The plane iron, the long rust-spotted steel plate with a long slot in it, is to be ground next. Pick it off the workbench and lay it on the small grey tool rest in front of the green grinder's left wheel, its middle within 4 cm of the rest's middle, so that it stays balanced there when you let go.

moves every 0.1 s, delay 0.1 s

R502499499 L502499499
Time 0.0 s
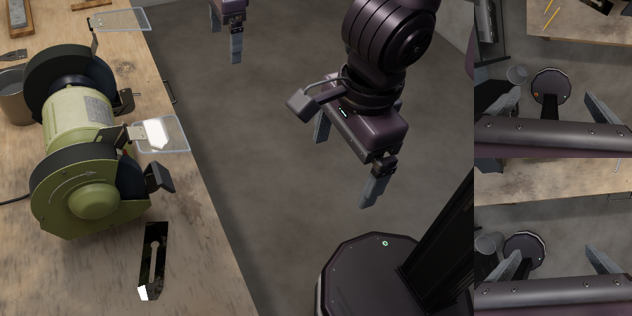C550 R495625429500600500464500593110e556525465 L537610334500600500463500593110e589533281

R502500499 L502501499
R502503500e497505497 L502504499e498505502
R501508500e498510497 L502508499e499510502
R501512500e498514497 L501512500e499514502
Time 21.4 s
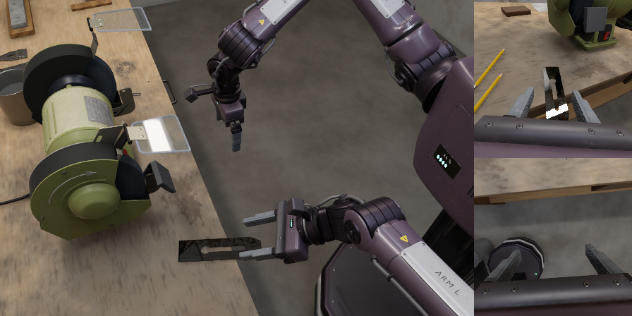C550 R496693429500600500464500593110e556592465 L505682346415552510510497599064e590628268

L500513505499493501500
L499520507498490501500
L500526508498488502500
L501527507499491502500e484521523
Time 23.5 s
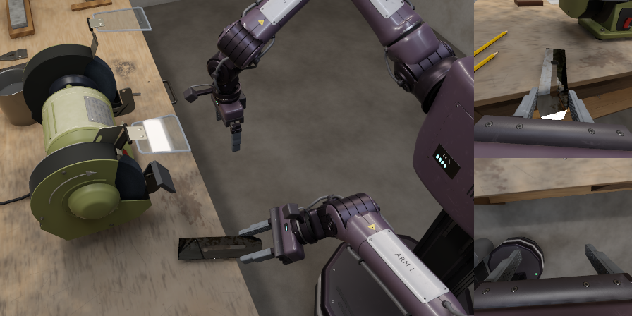C550 R495693429500600500464500593110e556592465 L504697350414551497496499600051e581635278

L504463491502510500500
L503474493502509500500
L502486496501506500500
hold
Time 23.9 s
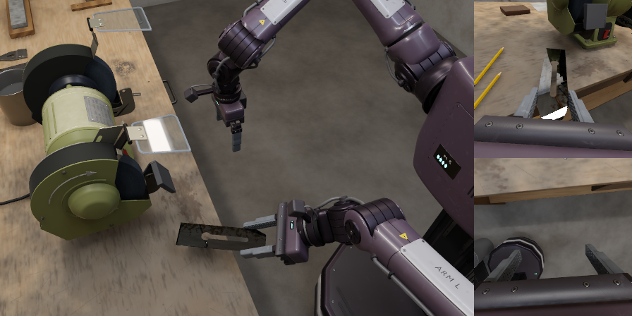C550 R496693429500600500464500593110e556592465 L505682346416552513513497599051e591623267

hold
hold
L502491496501504500500
L502481493501509500500
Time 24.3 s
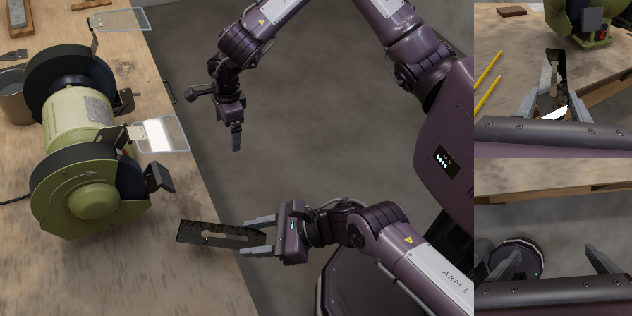C550 R495693430500600500464500593110e556592465 L505682346416552513514497599051e591623267

L502470489502513500500e526488480
L502463487503515499500e530486480
L501460489503516499500
L499462492502516499500
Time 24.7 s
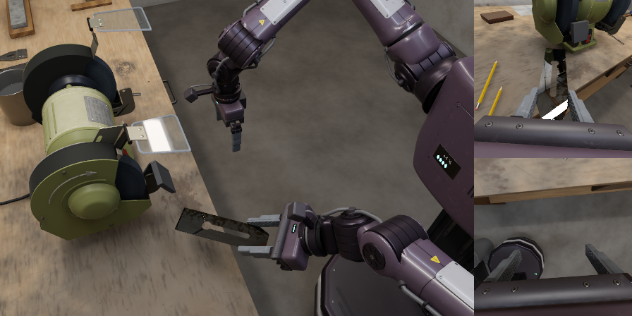C550 R496693429500600500464500593110e556592465 L506670342421553530532494595051e602618259

L491468498502517499500
L482476505503517499500
L473487515502515498500
L466494524502513499500e465498526
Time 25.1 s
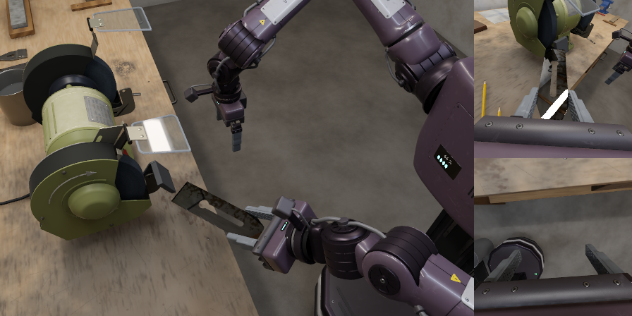C550 R496693429500600500464500593110e556592465 L501657341433554551555489583051e606616257

L464499527502512499500
L465501526502512499500
L464502526502512500500
L465502525502511500500
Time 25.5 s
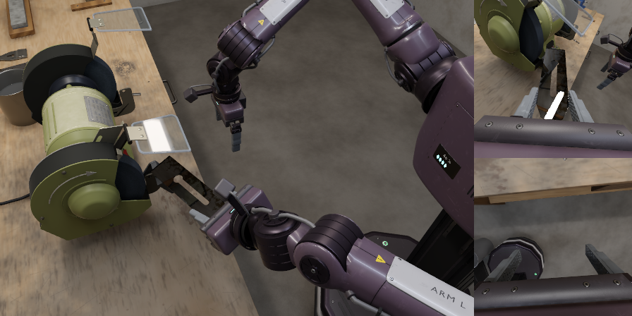C550 R495693430500600500464500593110e556592465 L485656353447554565571486569051e590616270

L471503521502508499500
L479501515501505500500
L487500510501504501500
L493499506501503500500
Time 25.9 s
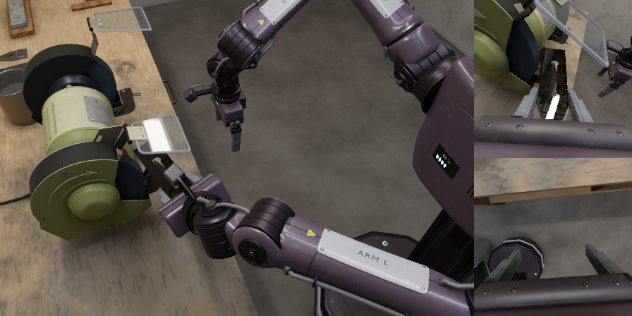C550 R495693430500600500464500593110e556592465 L470657363458553574580483558051e576619290

L497499503
hold
hold
hold
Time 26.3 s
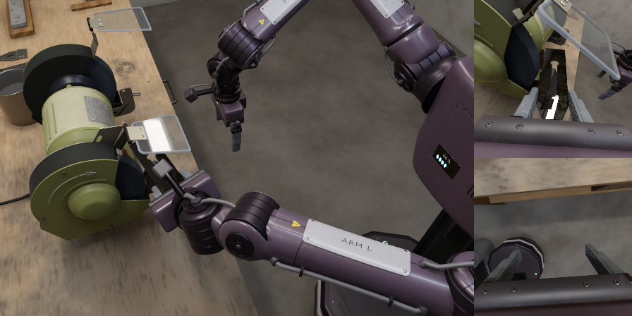C550 R495693429500600500464500593110e556592465 L469657364460553575581483556051e575619293

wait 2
L501500499
L500501499
L499502500
L499502500501500501500
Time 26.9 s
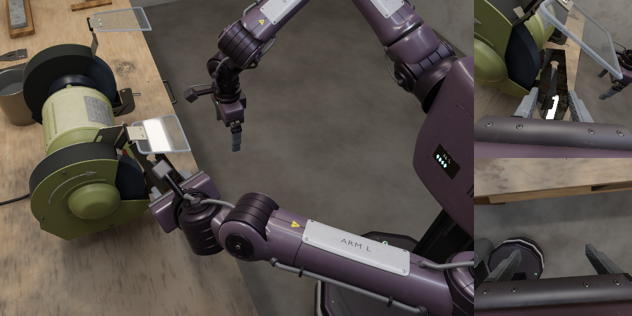C550 R495693429500600500464500593110e556592465 L468658364460553575581483556051e575620293

L500502499
L502502498
L503502499
L503502499
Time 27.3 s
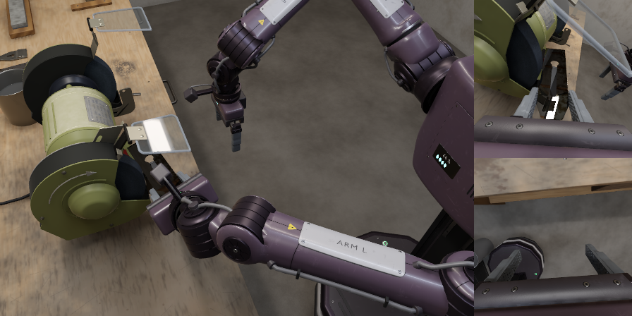C550 R495693429500600500464500593110e556592465 L468660364459552575581483556051e575621293

L502499499
hold
hold
hold
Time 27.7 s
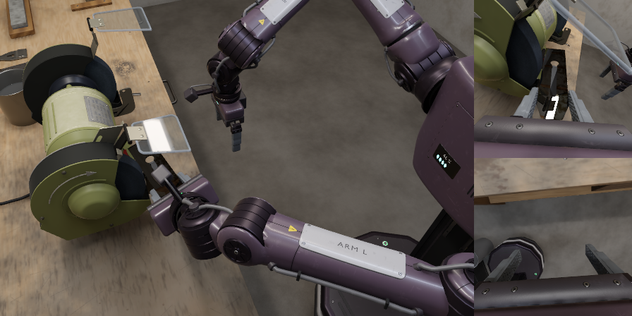C550 R496693429500600500464500593110e556592465 L468660364459552575581483556051e575621293

hold
hold
L502499500500500500518
hold
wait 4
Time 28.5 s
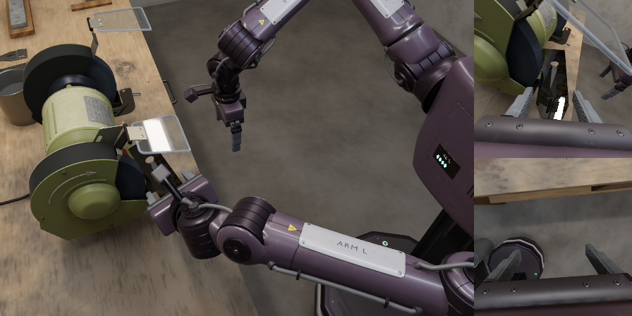C550 R495693429500600500464500593110e556592465 L468660364459552575581483556069e575621293

L502499499
L504497496
L506495493
L509491487
L512487483
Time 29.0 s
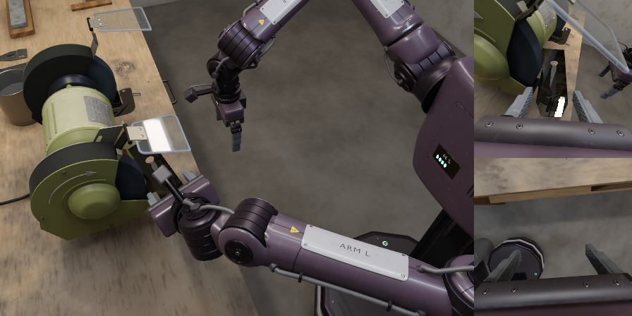C550 R495693429500600500464500593110e556592465 L468659362459552575581483556069e575620292

L515484478
L519482474
L521482472
L521483474
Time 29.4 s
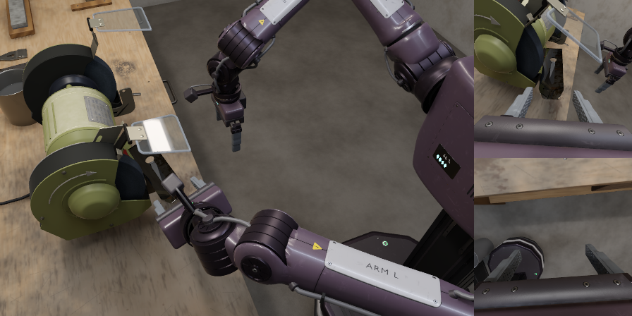C550 R495693429500600500464500593110e556592465 L474653353459552575581483556069e581617281

L519485478
L516488484
L510492491
hold
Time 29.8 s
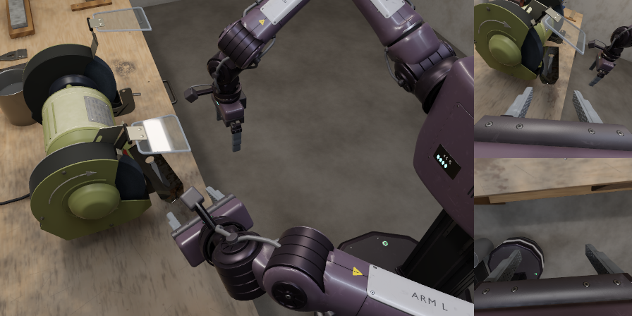C550 R496693429500600500464500593110e556592465 L483646343459552575581483556069e589614272

L502499499
hold
hold
hold
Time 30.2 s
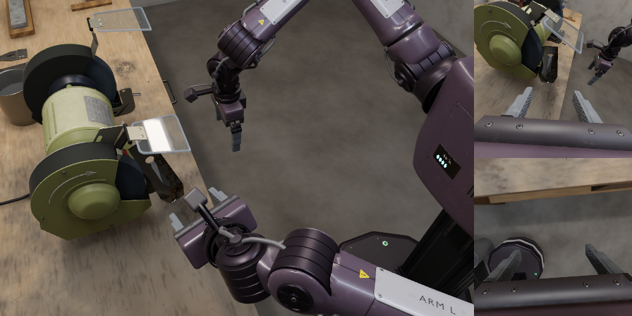C550 R495693430500600500464500593110e556592465 L483646343459552575581483556069e589614271

hold
hold
hold
hold
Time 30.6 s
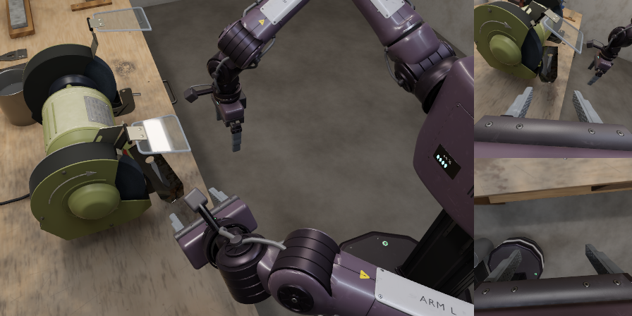C550 R496693429500600500464500593110e556592465 L483645343459552575581483556069e589614271

hold
hold
hold
hold
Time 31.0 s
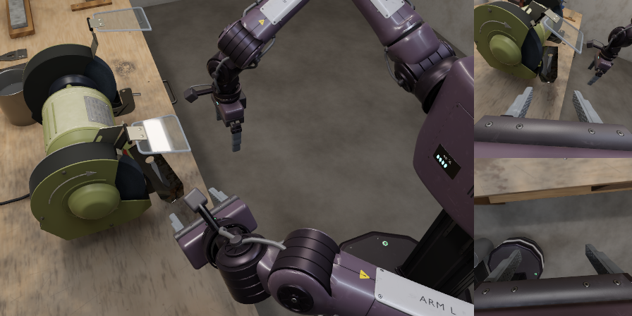C550 R495693429500600500464500593110e556592465 L483646343459552575581483556069e589614271

done
